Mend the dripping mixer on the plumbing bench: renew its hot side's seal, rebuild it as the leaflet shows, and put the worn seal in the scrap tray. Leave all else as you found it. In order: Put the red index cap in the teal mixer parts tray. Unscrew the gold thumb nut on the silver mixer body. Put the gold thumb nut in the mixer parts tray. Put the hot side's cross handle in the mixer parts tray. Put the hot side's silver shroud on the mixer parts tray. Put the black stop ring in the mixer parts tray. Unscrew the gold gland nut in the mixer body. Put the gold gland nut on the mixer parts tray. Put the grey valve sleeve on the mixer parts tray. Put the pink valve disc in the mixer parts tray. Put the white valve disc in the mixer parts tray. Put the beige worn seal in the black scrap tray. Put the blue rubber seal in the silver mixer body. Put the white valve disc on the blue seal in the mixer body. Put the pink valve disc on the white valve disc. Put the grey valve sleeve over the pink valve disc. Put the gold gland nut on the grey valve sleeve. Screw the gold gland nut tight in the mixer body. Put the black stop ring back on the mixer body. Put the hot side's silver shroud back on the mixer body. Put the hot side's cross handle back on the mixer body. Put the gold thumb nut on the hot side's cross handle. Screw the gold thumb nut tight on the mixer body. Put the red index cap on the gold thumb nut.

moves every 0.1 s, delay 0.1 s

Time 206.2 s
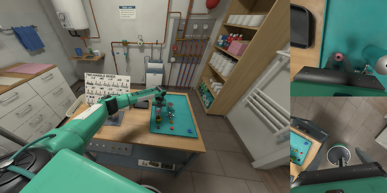C541 R629590279500600500558500418110e657559193 L526666392500600500600500492029e445602346

hold
hold
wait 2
L499495499
L499489499
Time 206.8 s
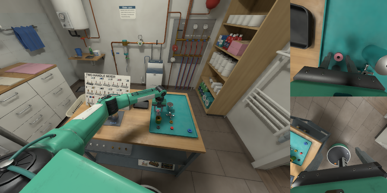C541 R629590279500600500558500418110e657559193 L526666392500600500600500492048e445602346

L499481500
L498473499
L496466499
L493462498
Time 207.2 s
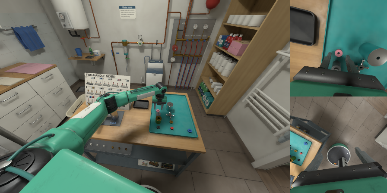C541 R629590279500600500558500418110e657559193 L526657392500600500600500492048e444599347

L484463497
L474467496e475486504
L462474496
L454479495
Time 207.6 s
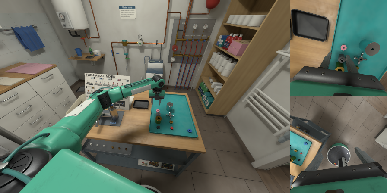C541 R629590279500600500558500418110e657559193 L518643391500600501600500492048e436594349

L449482495
L448482494
L448482494
L448483494e456489489
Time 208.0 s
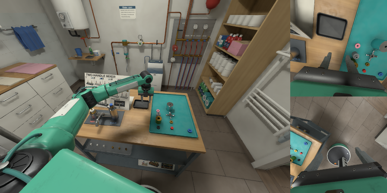C541 R629590279500600500558500418110e657559193 L497634389500600501600500492048e417591347

L448483494
L448483494
L448484494
L448485494
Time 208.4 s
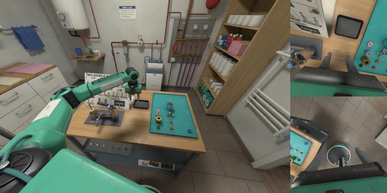C541 R629590279500600500558500418110e657559193 L475627386500600501600500492048e397586341

L448486494
L448487494
L448489493
L448492493e466485474
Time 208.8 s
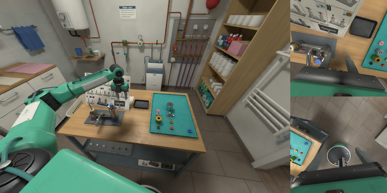C541 R629590279500600500558500418110e657559193 L453622384500600500600500492048e380582331

L447496493
L446498493
L447499493
L446499493
